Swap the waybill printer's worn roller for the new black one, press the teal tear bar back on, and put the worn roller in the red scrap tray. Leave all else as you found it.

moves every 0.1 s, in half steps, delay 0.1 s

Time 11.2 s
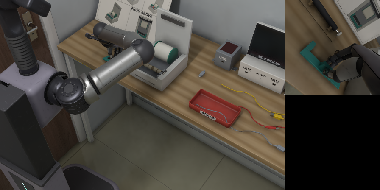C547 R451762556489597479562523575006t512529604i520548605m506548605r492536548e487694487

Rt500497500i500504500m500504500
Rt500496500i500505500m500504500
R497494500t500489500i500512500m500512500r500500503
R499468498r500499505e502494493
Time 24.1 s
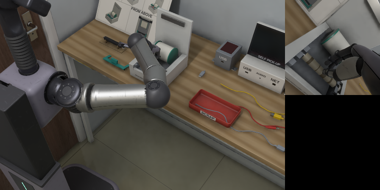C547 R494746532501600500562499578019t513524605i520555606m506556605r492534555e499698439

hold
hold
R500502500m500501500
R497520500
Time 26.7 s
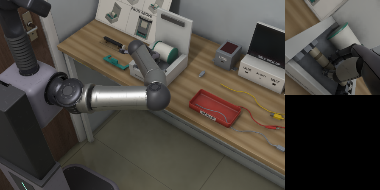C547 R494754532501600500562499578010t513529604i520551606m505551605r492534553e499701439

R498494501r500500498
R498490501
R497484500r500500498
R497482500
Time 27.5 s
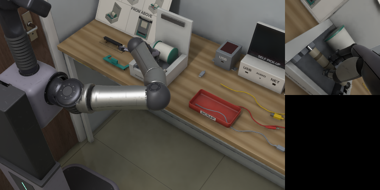C547 R494750532501600500562499578010t512528604i520550606m504551605r492534549e499700439

hold
Rr500501499
hold
hold
R495468504
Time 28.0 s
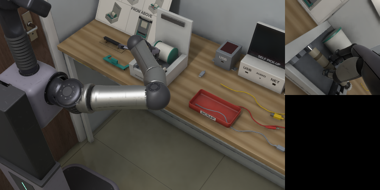C547 R493748532501600500562499578010t512528604i520550606m504551605r492536547e499699439

R487440510
R470422523
R449430535
R422450553e496458575
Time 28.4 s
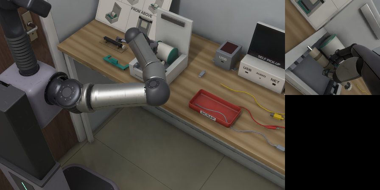C547 R491739534501600501562499578010t512528604i520550606m504551605r492536547e498696440

R402472566
R388494574
R383510577500502500500
R382522576e463476625
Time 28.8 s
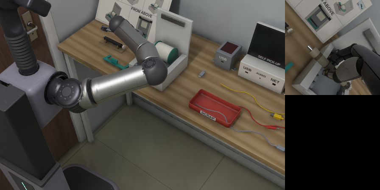C547 R472734547501600500562499578010t512528604i520550606m504551605r492536547e496687461

R381530574
R382532573501502502500
R382532576e435500621
R383534574
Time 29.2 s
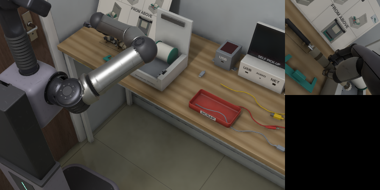C547 R455739558501600500563500577010t512528604i520550606m504551605r492536547e490685478

R385536573
R388540574e414520602
R390544570
R396556565503502500500
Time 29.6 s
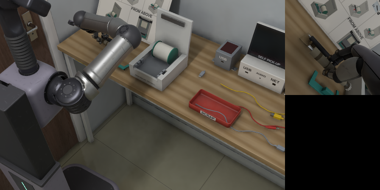C547 R435746572500600500564500577010t512528604i520550606m504551605r492536547e476686497

R409566558e414548569
R432572543
R459566525
R483544510t505527488i497484493
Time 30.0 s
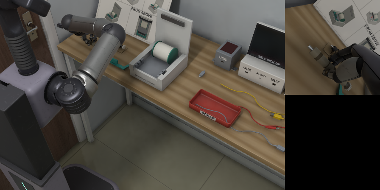C547 R420759582500600500565499576010t512528604i520550606m504551605r492536547e460695512

R494522502
hold
hold
hold
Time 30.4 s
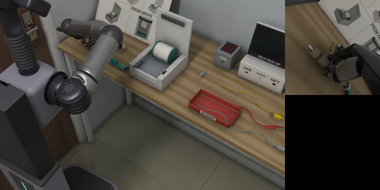C547 R419762582500600501564499577009t513528604i522549605m504551605r492536547e459697512

hold
hold
R500498497
hold
R500498497
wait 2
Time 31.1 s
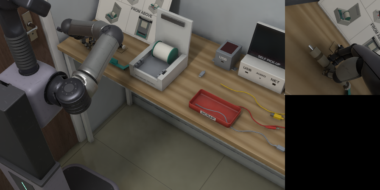C547 R420762582500600501564499577009t513528604i522549605m504551605r492536547e459696512

R497510500495502494500i495484493
R497520500492504489500
R496528501492504489500
R497524500
R499516498
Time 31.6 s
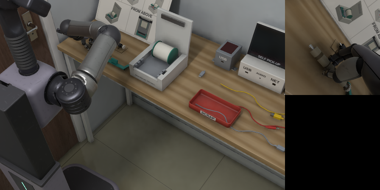C547 R419765582505600497566499575009t513528604i520550605m504550605r492536547e456698514

hold
hold
hold
Rt503521492i498488495m500491496
R499496498t501507498i499496499m500497499
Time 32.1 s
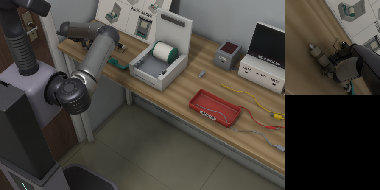C547 R419767582506600497566499575009t513528604i520550605m504550605r492536547e455699514

Rt500499500i500501500m500501500
Rt500498500i500502500m500502500
Rt500497500i500503500m500503500
R500492500t500497500i500504500m500504500
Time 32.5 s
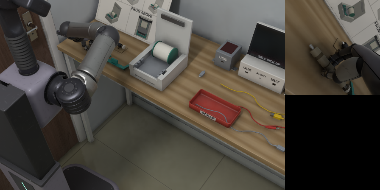C547 R419767582506600497566499575014t513526605i520552606m504552605r492536547e455698514

R501468502t500490500i500510500m500511500r500499504e505490496
R509442506t500492500m501509500r500498506
R535428514501498502500m501506500r500498507
R570430523502496503500
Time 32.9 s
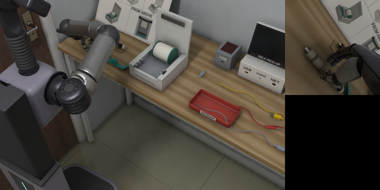C547 R420762582506600497566499575030t513518605i520560606m505561605r492535550e456697514

R602448533505494506500r500500503e563486468
R619464539506494508500
R611480535
R589486529502496503500r500500501
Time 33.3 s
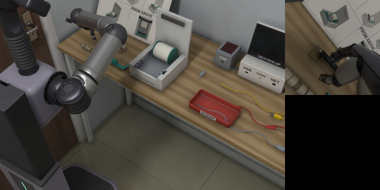C547 R437752588502600499563499577034t513516605i520562606m505562605r492534555e467693507

R552492516501498502500
hold
hold
hold
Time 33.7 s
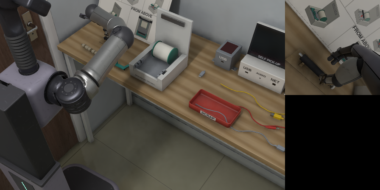C547 R446751591501600500562500578034t513516605i520562606m505562605r492534555e469693506

hold
hold
hold
R497498500
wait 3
R496522498
R496544498500498500500e501526504
R498558497
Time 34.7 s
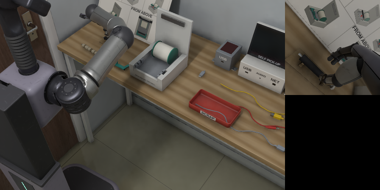C547 R446751591501600500563499578034t513516605i520562606m505562605r492534555e469694506

R499556498
R499542498
R499532498
R497518500
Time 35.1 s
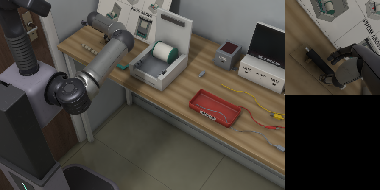C547 R446761591501600500562500579034t513516605i520562606m505562605r492534555e469699507

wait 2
R499498498
hold
Rt501507500i498496500m498496500
Ri499497501m498497501
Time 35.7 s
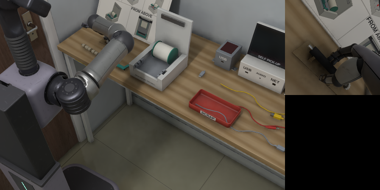C547 R446764591501600500562499579034t513516605i520562606m505562605r492534555e469700507

Rt500508500m498497501
Rt501508500i500497501m499497501
Rt501508499m500497500
Rt501505500i500497500m500496500
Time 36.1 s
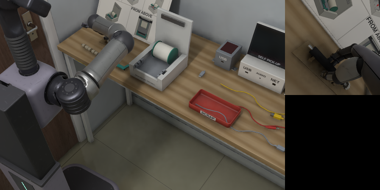C547 R446764591501600500562499579022t513524605i518559607m503559606r492534555e469700507

Ri500496500m500496500
Rt500503500i500496500m500496500
Rt500505499i500495499m500496499
Rt500506499i500494499m500495499
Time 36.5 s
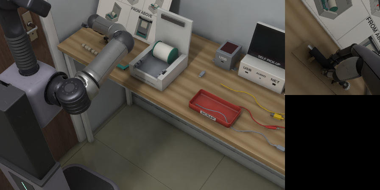C547 R446764591501600500562499579016t514528605i518556607m503556607r492534555e469700507

Rt499506499
Rt499506498
Rt498505499
hold
R499496498
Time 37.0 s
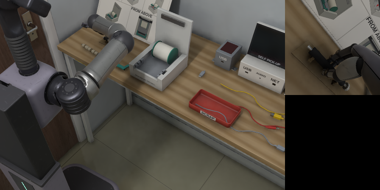C547 R446764591501600500562499579014t513527605i519554607m503554607r492534555e469700507

R498482497
R502464493e510486493
R516446475
R537438455
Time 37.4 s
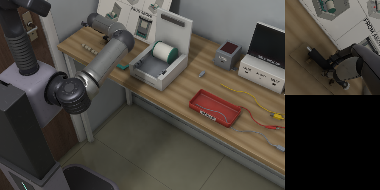C547 R446760590501600500562500579015t512527606i519553607m503554607r492534555e469698507

R558438427
R570438410e577462413
R576440401
R577442400
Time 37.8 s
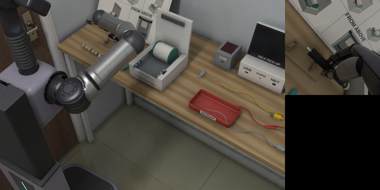C547 R456750578501600501562499579015t512527606i519553607m503554607r492534555e479691496

R580442400e565478387
R582446399
R582448399
R581450397e541504375
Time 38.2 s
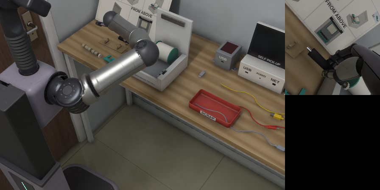C547 R470740561501600501562499579015t512527606i519553607m503554607r492534555e491687477

R582458396
R582470396
R575492404
R564516415
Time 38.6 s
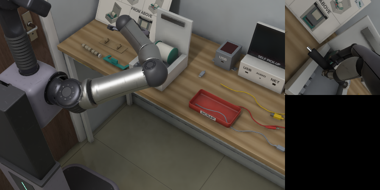C547 R485734543501600501562499579015t512527606i519553607m503554607r492534555e497689454

R546542438
R530562460
R514562479499502498500
R504550492
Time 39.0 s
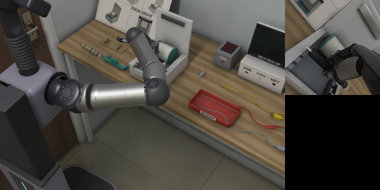C547 R493741532500600501562499579014t512527606i519553607m503554607r492534555e498696440

R500528497
hold
hold
hold
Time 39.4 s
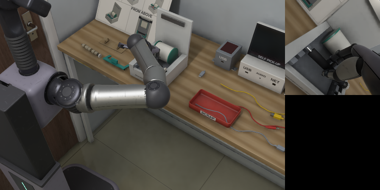C547 R493747531501600500562499578014t512527606i519553607m503554607r492534555e498698439

R497502502498504497500
R497506502495508494500
R497510502496508495500
R497512502498506497500
R497514500
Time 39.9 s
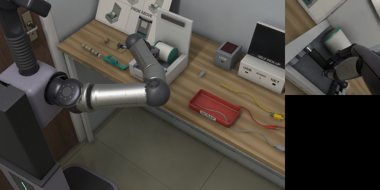C547 R493748532503600498565499576014t512527606i519553607m503554607r492534555e499697441

R497514500
R498514501
R500510503
R498510501
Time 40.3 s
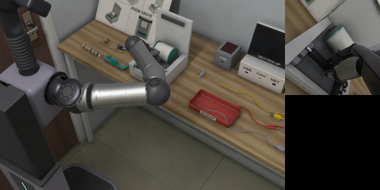C547 R493750532504600498566499575014t512527606i519553607m503554607r492534555e499697441

R496508498
R496508498t499503498
R498508501
hold
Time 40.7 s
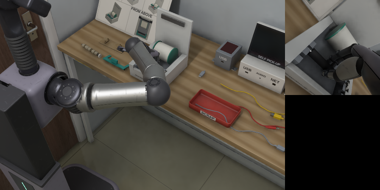C547 R493752532504600498566499575015t512526606i519553607m503554607r492534555e499698442

Rt500506498
Rt500510497
Rt501512497
hold
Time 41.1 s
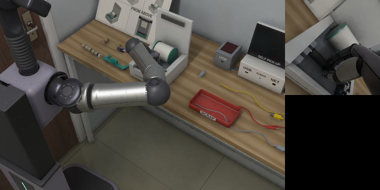C547 R493753532504600498566499575014t511526605i519552607m503553607r492534555e499698442

R497500500
R498502501t500505500
R498506501t500507499
hold
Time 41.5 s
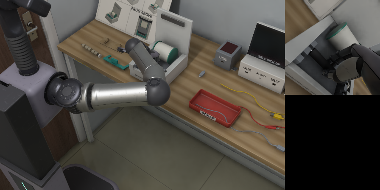C547 R493753532504600498566499575014t511527605i519553607m503554607r492534555e499698442

Rt501511498
Rt501511497
hold
hold
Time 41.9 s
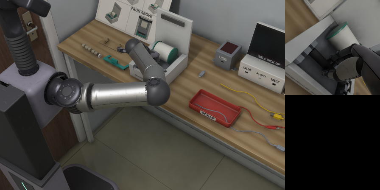C547 R493753532504600498566499575014t511527605i519553607m503554607r492534555e499698442

Rt500501500i500498500m500498500
Rt500499500i500499500m500499500
Rt500498500i500501500m500501500
Rt500498500i499503500m500503500
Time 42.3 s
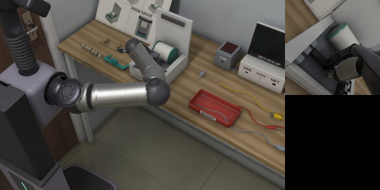C547 R493753532504600498566499575015t511526606i519553607m503554607r492534555e499698442

Rt500497500i499505500m500505500
R497494500t500493499i500507499m500508499
R497470500t501490499i501509499m501509499e499500496
R497440502t501492499i501506499m502504499
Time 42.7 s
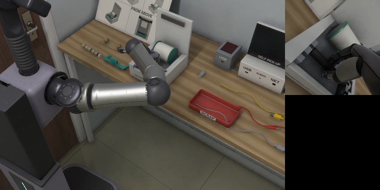C547 R493754532504600498566499575023t511523605i518558607m503559607r492534555e499698442

R488410507498498504500t501496500i501503499
R475400514495498506500i501500499
R455418526492498509500
R434452539490498510500
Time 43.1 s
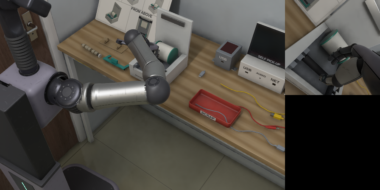C547 R492741533502600497565501576035t512516605i519563605m505563606r492534555e498695442

R415494553488498511500e491468589
R401524561487498512500
R395544566485496514500m501499499
R393550567486496515500
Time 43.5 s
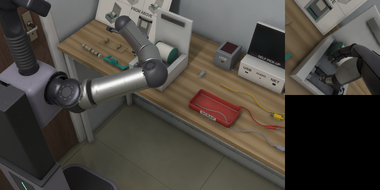C547 R479737541496599490564510576035t512516605i520563605m505563606r492534555e497688456

R395550566488496514500e465502611
R398548561490498513500
R414540552
R433530540496500505500i500499500
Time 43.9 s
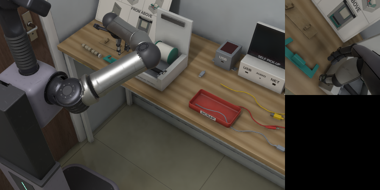C547 R461746552488598482561522576034t512516605i520563605m506562605r492534555e492688476

R458516524
hold
hold
hold
